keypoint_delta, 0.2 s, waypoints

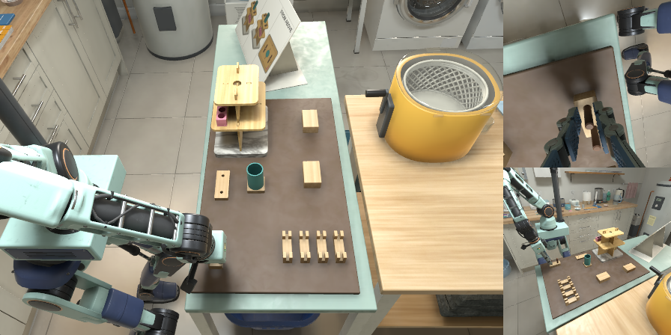R -139 883 401, 1 96 28, -100 0 2, 22. Base. Camera 953, -4 79 61, 100 5 0

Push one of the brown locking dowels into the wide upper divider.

R500499500478501501521501500 B500500500
